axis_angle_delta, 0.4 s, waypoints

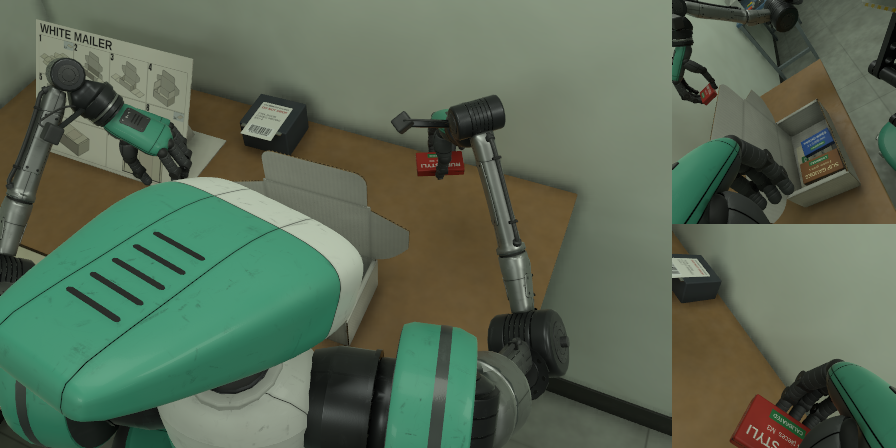R 558 -166 260, 1 8 -100, 98 22 2, 40, tips 15 21 124, 21 75 125, 5 76 125, -12 75 122, -27 73 109. L 418 284 292, 0 -1 -100, 2 100 -1, 34, tips 15 -23 125, 21 -71 125, 4 -71 125, -12 -72 122, -27 -74 109. Base. Camera -295 -204 1094, 63 17 -76, 19 -98 -6

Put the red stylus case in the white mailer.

right position: -14.0 3.4 0.5; rotation: -0.02 0.01 1.00 26.0; gripper: 2.5; thumb: 0.1 2.4 -0.6; index: 0.0 -1.4 -0.3; middle: -0.1 -0.6 -0.1; ring: 0.0 -0.5 -0.1; little: 0.0 0.0 0.0
left position: 0.0 0.0 0.1; gripper: 3.4; thumb: 0.0 0.0 -0.1; index: 0.0 0.0 0.0; middle: 0.0 0.0 0.0; little: 0.0 0.0 0.0
base: 0.0 0.0 0.0
